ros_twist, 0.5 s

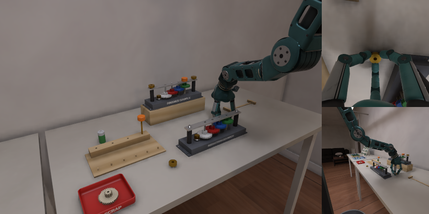R 509 -70 817, 0 0 -100, -94 34 0, 23, tips 0 -20 153, 18 10 153, -17 10 152. Base. Camera -151 546 1257, 83 -39 -40, -44 -90 -3

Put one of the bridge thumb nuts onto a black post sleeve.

twist: {linear: {x: 0.000, y: 0.000, z: -0.001}, angular: {x: 0.00, y: 0.00, z: 0.00}}
gripper: {position: 0.005}
thumb: {thumb_x: 0.000, thumb_y: 0.031, thumb_z: -0.018}
index: {index_x: -0.036, index_y: -0.020, index_z: -0.026}
middle: {middle_x: 0.034, middle_y: -0.020, middle_z: -0.024}
cmd_vel: {linear: {x: 0.000, y: 0.000}, angular: {z: 0.000}}
